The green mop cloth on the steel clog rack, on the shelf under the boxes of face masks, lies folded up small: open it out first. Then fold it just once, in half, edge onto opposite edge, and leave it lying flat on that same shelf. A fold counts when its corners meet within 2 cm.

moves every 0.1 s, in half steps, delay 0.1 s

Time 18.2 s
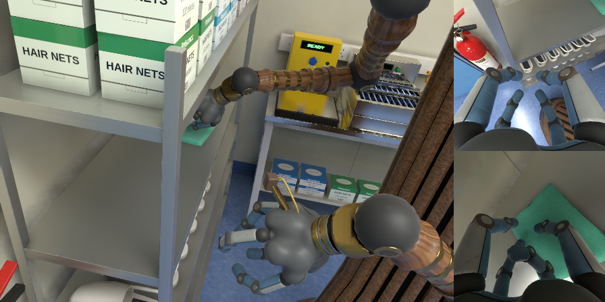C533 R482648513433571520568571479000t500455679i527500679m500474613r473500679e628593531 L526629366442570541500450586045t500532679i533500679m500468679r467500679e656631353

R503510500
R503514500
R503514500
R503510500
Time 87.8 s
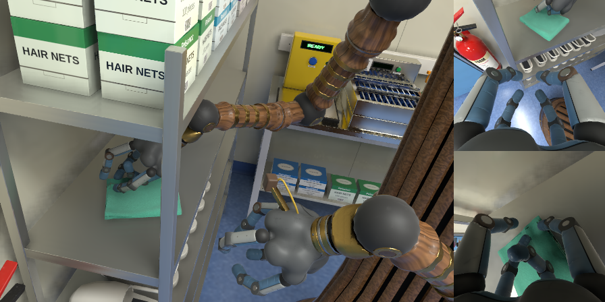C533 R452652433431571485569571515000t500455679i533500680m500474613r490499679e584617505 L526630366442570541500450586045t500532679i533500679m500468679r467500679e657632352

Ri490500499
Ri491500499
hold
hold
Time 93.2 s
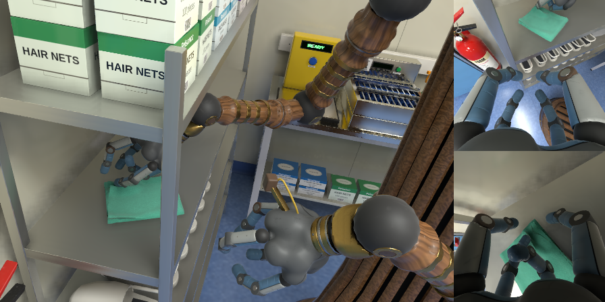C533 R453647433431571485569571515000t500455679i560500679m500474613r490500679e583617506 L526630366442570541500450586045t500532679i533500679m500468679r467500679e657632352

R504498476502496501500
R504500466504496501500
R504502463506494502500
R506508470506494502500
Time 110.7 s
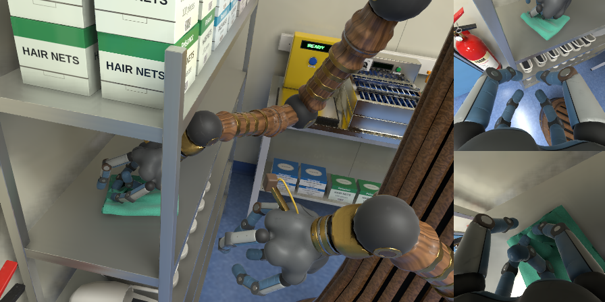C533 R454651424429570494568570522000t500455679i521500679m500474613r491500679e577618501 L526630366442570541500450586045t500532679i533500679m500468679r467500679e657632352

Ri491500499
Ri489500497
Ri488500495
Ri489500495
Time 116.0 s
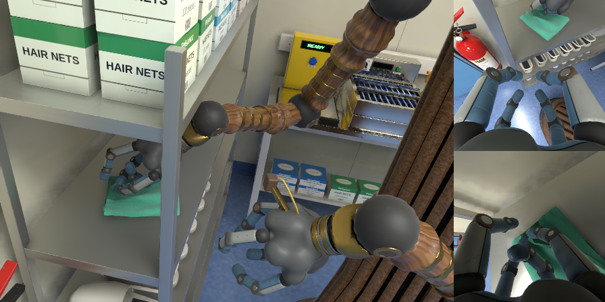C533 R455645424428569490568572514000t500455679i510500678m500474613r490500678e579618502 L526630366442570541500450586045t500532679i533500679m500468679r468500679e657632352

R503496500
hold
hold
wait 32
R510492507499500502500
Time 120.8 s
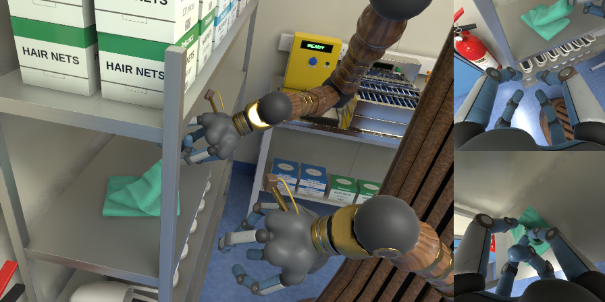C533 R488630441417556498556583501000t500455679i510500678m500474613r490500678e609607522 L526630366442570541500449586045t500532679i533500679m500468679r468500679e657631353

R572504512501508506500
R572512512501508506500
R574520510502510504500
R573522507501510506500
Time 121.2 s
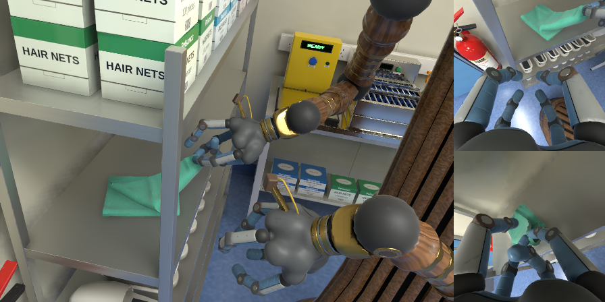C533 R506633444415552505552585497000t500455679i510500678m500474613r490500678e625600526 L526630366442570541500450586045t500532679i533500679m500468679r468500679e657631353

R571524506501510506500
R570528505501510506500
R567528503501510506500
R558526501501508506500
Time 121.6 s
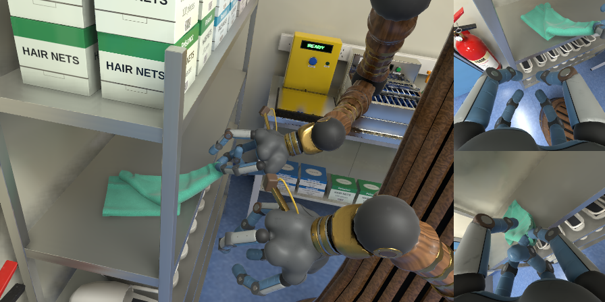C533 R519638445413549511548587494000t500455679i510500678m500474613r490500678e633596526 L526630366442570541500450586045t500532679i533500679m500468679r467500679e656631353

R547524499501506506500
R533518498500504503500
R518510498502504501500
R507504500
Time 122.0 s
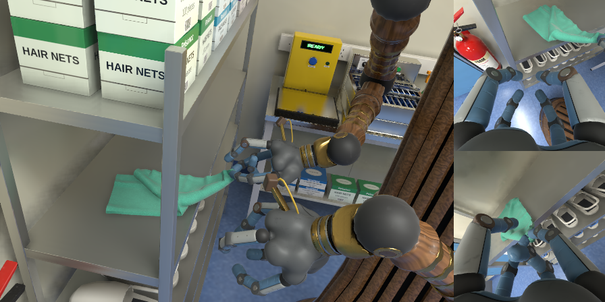C533 R528642445412545515545589492000t500455679i510500678m500474613r490500678e639595525 L526630366442570541500450586045t500532679i533500679m500468679r468500679e656631353

R506502499500500500500
R503500500
hold
hold
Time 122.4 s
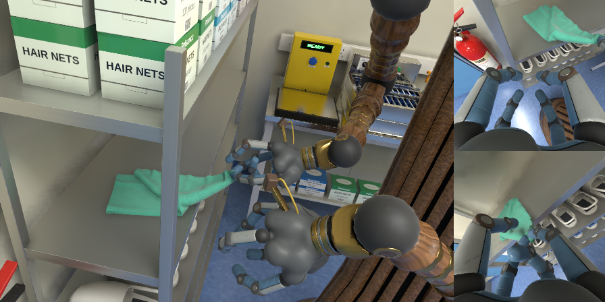C533 R528643445412545515545589492000t500455679i510500678m500474613r490500678e639595525 L526630366442570541500450586045t500532679i533500679m500468679r468500679e656631353

hold
L498498510502502501500
L491500528502506501500
R503498500 L481500552504512505500
L471502570505516506500
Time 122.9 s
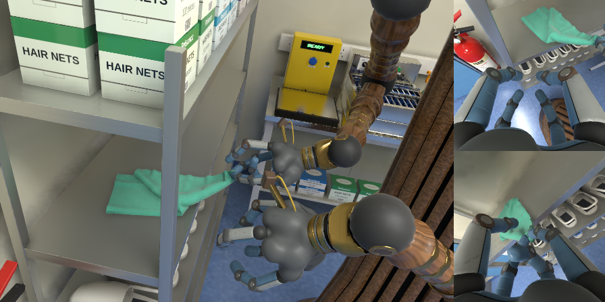C533 R528643445412545515545589492000t500455679i510500678m500474613r490500678e639595525 L524630370443569544503449586045t500532679i533500679m500468679r468500679e654631355

L463502581507520507500
L459502583506520509500
L456502584506520509500
L453502582504518508500
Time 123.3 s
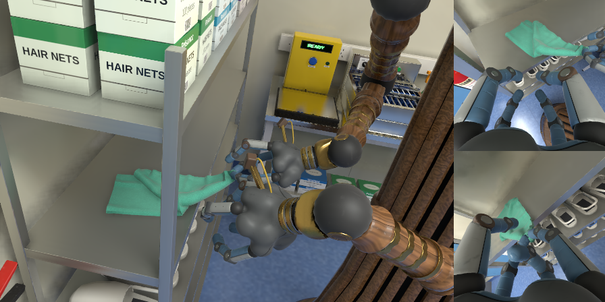C533 R528643445412545515545589492000t500455679i510500678m500474613r490500678e639595525 L515631389446564555519445582045t500532679i533500679m500468679r468500679e645629365

L449504579503516507500
L445508579500516507500
L441510578500514507500
L440512575498514506500
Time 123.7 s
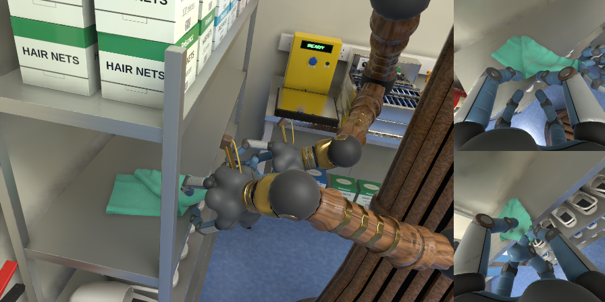C533 R528643445412545515545589492000t500455679i510500678m500474613r490500678e639595525 L505632405451561563531445578045t500532679i533500679m500468679r468500679e636626373

L441512574498514506500
L442512572498514506500e443464543
L443512568495510507500e446462543
L446510567491506506500
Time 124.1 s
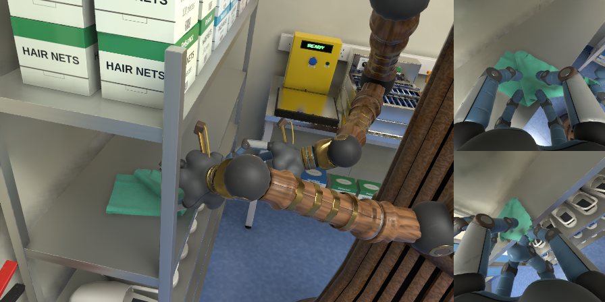C533 R528643445412545515545589492000t500455679i510500678m500474613r490500678e639595525 L489636424457559568543448573045t500532679i533500679m500468679r467500679e620616385

L449510567489504505500
L451512563488504504500
L454512558488504504500
L459510552489502505500
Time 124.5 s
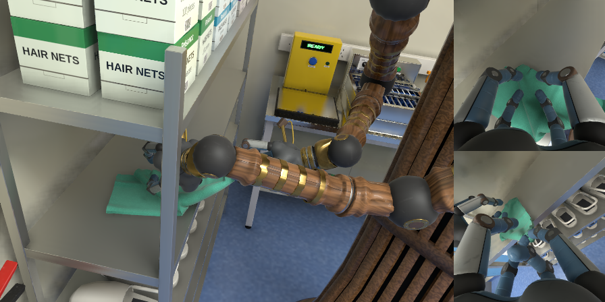C533 R528643445412545515545589492000t500455679i510500678m500474613r490500678e639595525 L477639439458563565548455575045t500532679i533500679m500467679r467500679e608607391

L465510544488500504500
L471510538489500502500
L479508530492500501500
L486506520492500501500
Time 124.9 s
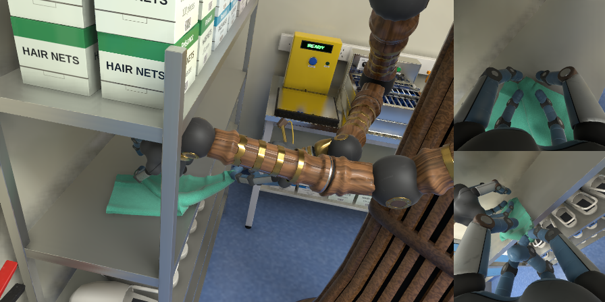C533 R528643445412545515545589492000t500455679i510500678m500474613r490500678e639595525 L469642449458567561551461577045t500532679i533500679m500467679r467500679e601600395

L492504511
L495500507497498500500
hold
hold
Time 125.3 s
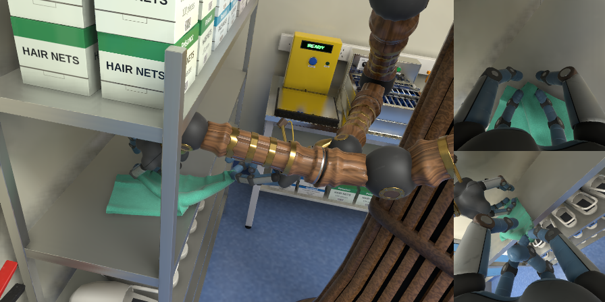C533 R528643445412545515545589492000t500455679i510500678m500474613r490500678e639595525 L466643452458569559550464579045t500532679i533500679m500468679r467500679e599598396

hold
hold
L503504502
L503510502
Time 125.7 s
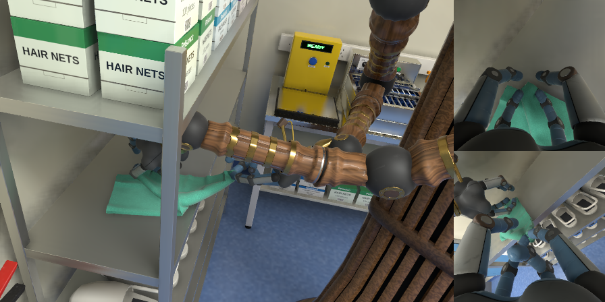C533 R528643445412545515545589492000t500455679i510500678m500474613r490500678e639595525 L467643452458570558550464579045t500532679i533500679m500468679r467500679e599598396

L503512502
L503514502
L502514501
L503510500
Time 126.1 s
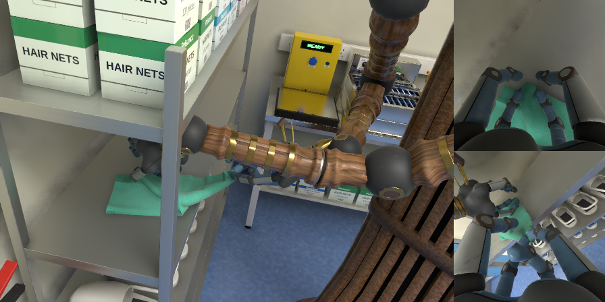C533 R528643445412545515545589492000t500455679i510500678m500474613r490500678e639595525 L466647453458570558550464579045t500532679i533500679m500467679r468500678e599598395

hold
L503504500
Lr497499501
L503502500
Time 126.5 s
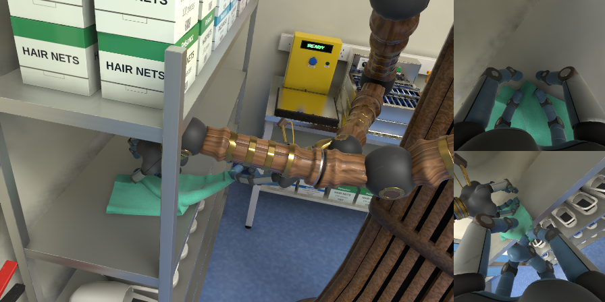C533 R528643445412545515545589492000t500455679i510500678m500474613r490500678e639595525 L466647453458570558550464579045t500532679i533500679m500468679r470501678e599597395

Lr496498502
Lr495498502
Lr495497502
L505502503r495497502
L507502507500500500500
L509502511501500498500r494498502
L512502518
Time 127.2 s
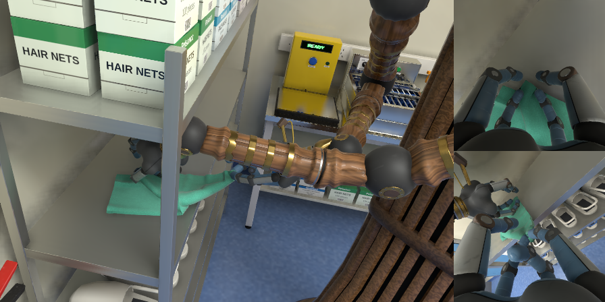C533 R528643445412545515545589492000t500455679i510500678m500474613r490500678e639595525 L467647454459570558550464579045t500532679i533500679m500467679r469499679e599597396

L512504521501500498500r494499502
L512504521502500497500r494499502
L512504521506500492500r493499502
L511504522508500489500
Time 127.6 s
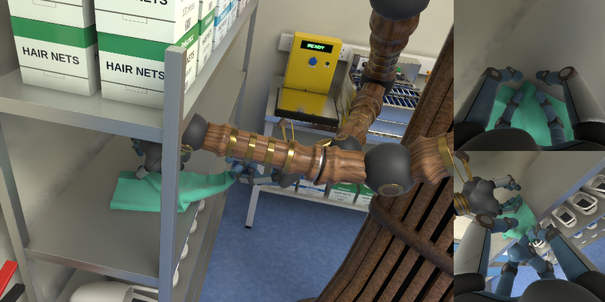C533 R528643445412545515545589492000t500455679i509500678m500474613r490500678e639595525 L469647458461571559548461578045t500533679i533500679m500468679r469499679e598596397

L510504521508500486500
L509506519508500486500
L507504515507500490500r493500501
L508504510505500493500
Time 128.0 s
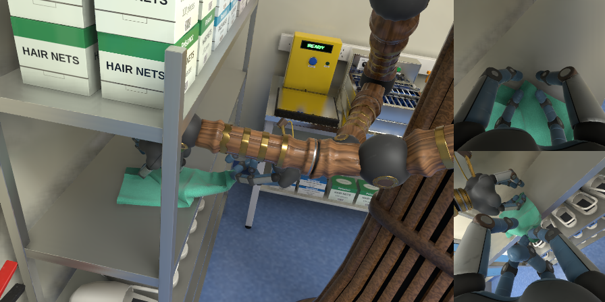C533 R528643445412545515545589492000t500455679i509500678m500474613r490500678e639595525 L470648462468571563544452576045t500533679i533500679m500468678r468500679e594591398

hold
Lm499498501
Lr495499502
Lm499497501r496499502
hold
Lm498496502
Lr496498502
hold
Lm498496502r497498502
hold
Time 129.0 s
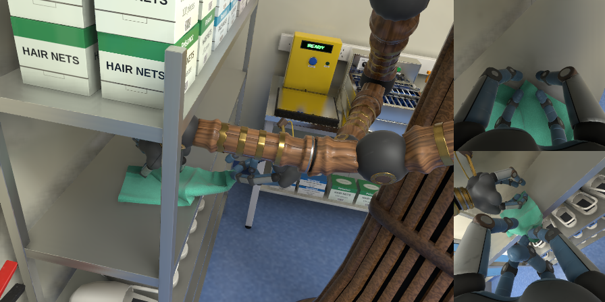C533 R528643445412545515545589492000t500455679i509500678m500474613r490500678e639595525 L470648463470571564543450575045t500533679i533500679m501468679r466500680e594591398

hold
Lm497495502
Lr497498501
hold
hold
Lr498498501
hold
Lm497494501
Lr498498500
Lm496494502
hold
hold
hold
hold
Lm496494502
Lr499499500
hold
hold
Lm496493503r499499501
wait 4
Lr500499500
hold
Lr500499500
Lm496492502r500500501
Lr500500501
Lm496492503r500501500
L504502498500502500500r500500499
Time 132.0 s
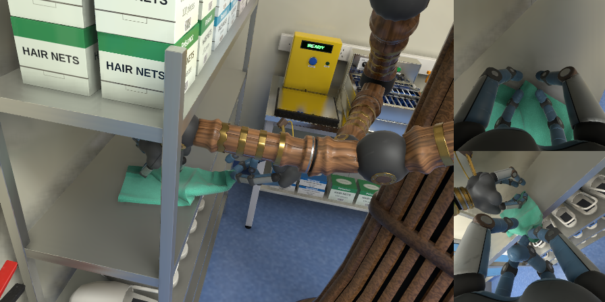C533 R528643445412545515545589492000t500455679i509500678m500474613r490500678e639595525 L470648463470571564543450576045t500533679i533500679m500468678r468500680e594591398

L504498498498504503500
L505492496495508511500
L506486495493514517500
L506482495492516519500m498495501
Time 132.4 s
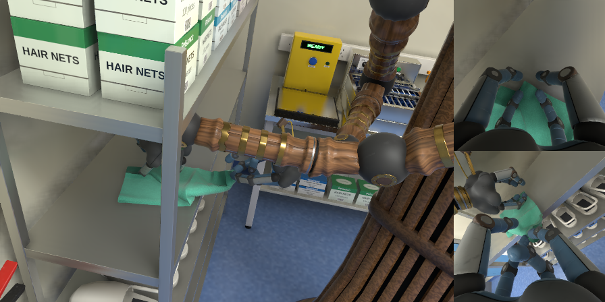C533 R528643445412545515545589492000t500455679i509500678m500474613r490500678e639595525 L471646462468571563551457574051t500533679i533500679m497462681r468500679e596593398

L505480496491516520500m501501499
L505480496490512518500m503505498
L505484496494510513500m503506498e505502506
L504492498497506508500
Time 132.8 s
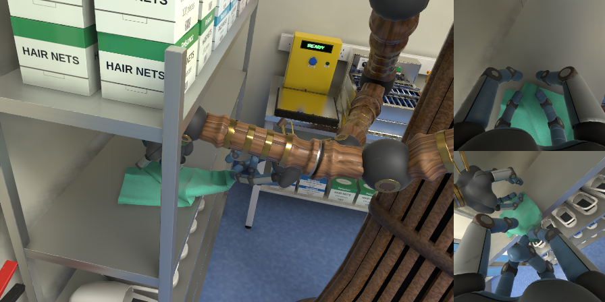C533 R528643445412545515545589492000t500455679i509500678m500474613r490500678e639595525 L471643461465571561563469571049t500533679i533500679m499464680r467500679e598595398

Lm501503499
hold
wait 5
Lt500495500i510500500m500506500r508500501
Lr517500492
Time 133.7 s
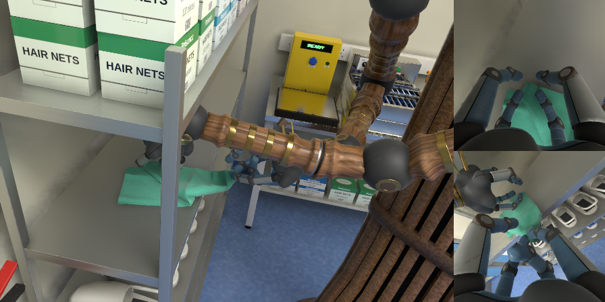C533 R528643445412545515545589492000t500455679i509500678m500474613r490500678e639595525 L471643462465571561564470571046t500532679i533500679m500467679r468500679e598595398

Li510500500r517500492
Li506500500r517500491
Lr516500490
Lr515500489
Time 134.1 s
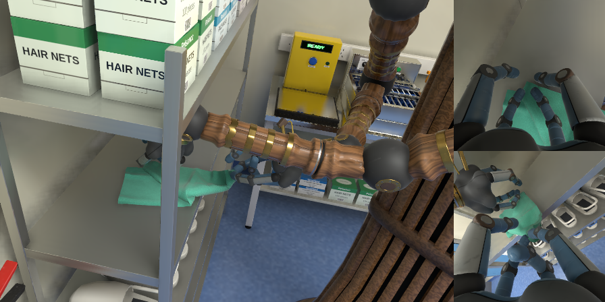C533 R528643445412545515545589492000t500455679i509500678m500474613r490500678e639595525 L471643462465571561564470571035t500528679i543500679m500473679r486500671e598595398

Lr515500489
Lr514500488
Lr513500487
Lr512500487
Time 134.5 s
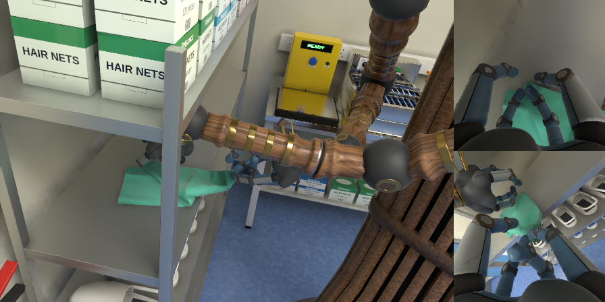C533 R528643445412545515545589492000t500455679i509500678m500474613r490500678e639595525 L471643462465571561564470571035t500528679i544500679m500473679r505500657e598595398

Lr511500486
Lr511500486
Lr510500485
Lr509500485
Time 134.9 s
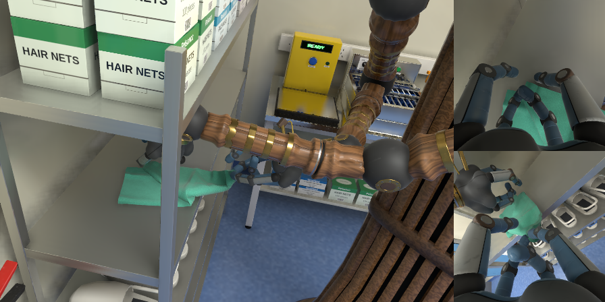C533 R528643445412545515545589492000t500455679i509500678m500474613r490500678e639595525 L471643462465571561564470571035t500528679i544500679m500473679r518500641e598595398

Lr508500485
Lr505500488
Lr502500490
Lr500500493
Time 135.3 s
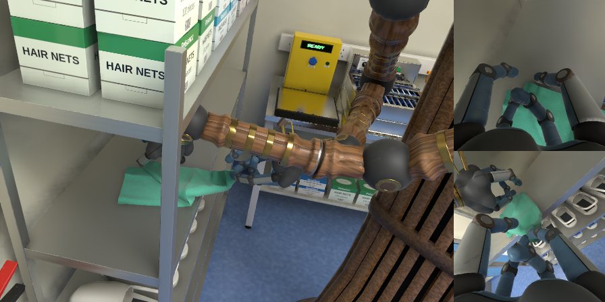C533 R528643445412545515545589492000t500455679i509500678m500474613r490500678e639595525 L471643462465571561564470571035t500527679i544500679m500473679r526500625e598595398

Lr500500493
Lr499500494
Lr499500495
hold
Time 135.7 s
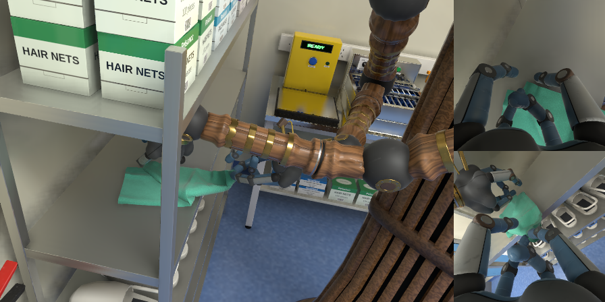C533 R528643445412545515545589492000t500455679i509500678m500474613r490500678e639595525 L471643462465571561564470571035t500527679i544500679m500473679r526500615e598595398

hold
L505498496497504505500
L506498495493506510500
L510498492489508516500
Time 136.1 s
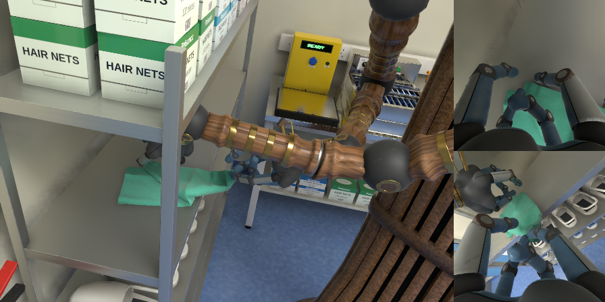C533 R528643445412545515545589492000t500455679i509500678m500474613r490500678e639595525 L471643461464571560567475570035t500527679i544500679m500473679r526500614e599596398

L510496492485510521500
L510500492484510523500
L509500494484512523500
L509504494485512521500
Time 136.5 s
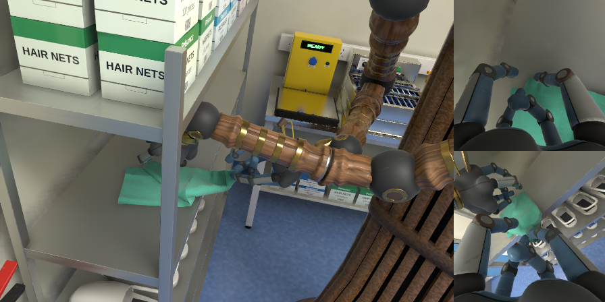C533 R528643445412545515545589492000t500455679i509500678m500474613r490500678e639595525 L473643459457572555575495566035t500527679i544500679m500473679r526500614e605602396

L506504495485512521500
L505508496485510521500
L504510501486510520500
L504514501490508515500
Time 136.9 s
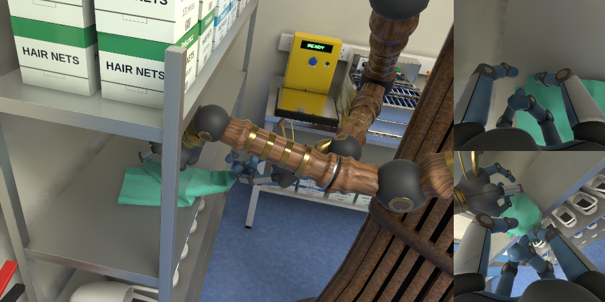C533 R528643445412545515545589492000t500455679i509500678m500474613r490500678e639595525 L473645458450570551580514559035t500527679i544500679m500473679r526500614e608605394

L503512500495504511500
L503506500498502506500
hold
hold
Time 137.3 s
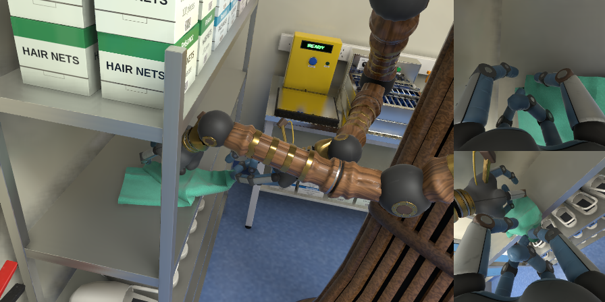C533 R528643445412545515545589492000t500455679i509500678m500474613r490500678e639595525 L473647458448569550580520556035t500527679i544500679m500473679r526500614e610607393

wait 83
L501502496
L497508493
L496510492
L497512493
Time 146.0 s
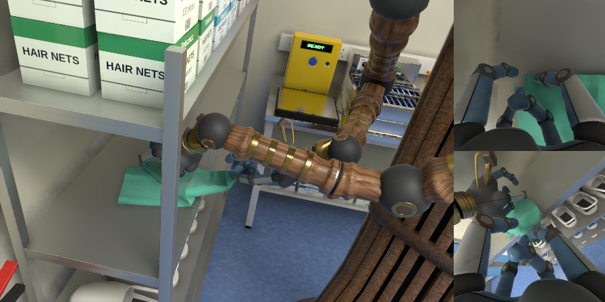C533 R528643445412545515545589492000t500455679i509500678m500474613r490500678e639595525 L472649457448569550580520556035t500527679i544500679m500473679r526500614e609606393

L501510496
L502508497
L504504498
hold
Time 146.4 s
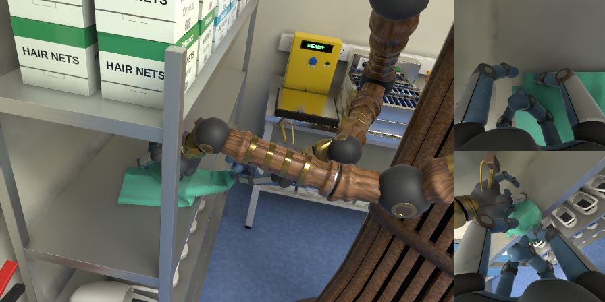C533 R528643445412545515545589492000t500455679i509500678m500474613r490500678e639595525 L472651457448569550580520556035t500527678i544500679m500473679r526500614e609607393

L503502500t500500501
Lt500499501
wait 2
Lt500501500
Lt500503500
Lt500504499
Lt500505499
Lt500505500
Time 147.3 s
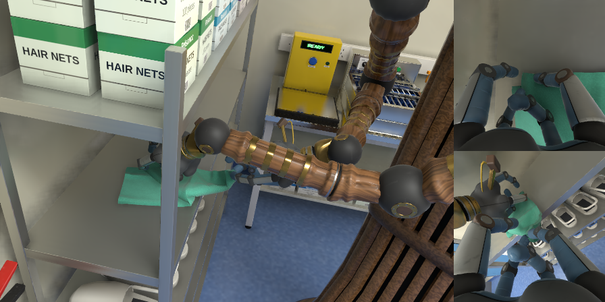C533 R528643445412545515545589492000t500455679i509500677m500474613r490500678e639595525 L472651457448569550580519556035t500527677i544500679m500473679r526500614e609607393

Lt500504501
Lt500501503
L506500502t500499504
L507502505t500497504
L508502510498502499500t500497503
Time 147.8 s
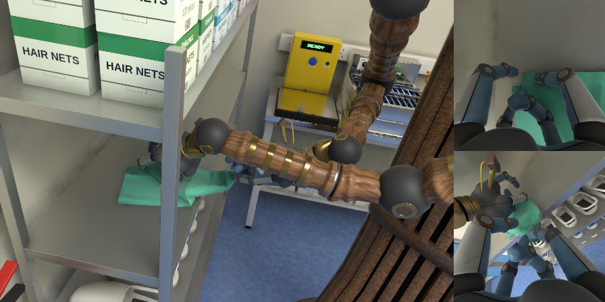C533 R528643445412545515545589492000t500455679i509500677m500474613r490500678e639595525 L472651457448569550580519556033t500526679i544500679m500473679r526500614e609607393

L510502514498504499500t500500502
L510502517500506500500t500505501
L511502520501506498500t500511500
L510502517501504498500t500511498
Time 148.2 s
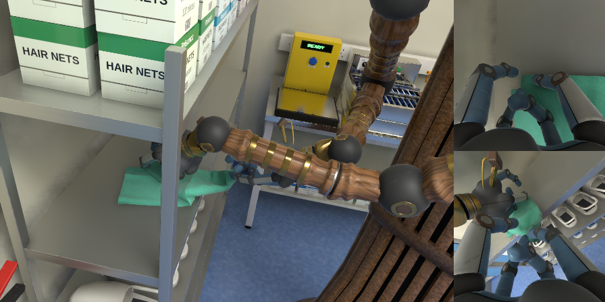C533 R528643445412545515545589492000t500455679i509500677m500474613r490500678e639595525 L473651460450569552582519554029t500522679i544500679m500473679r526500614e608606393

L509502511500504500500t500512498
Lt500512499
Lt500508502
Lt500502505
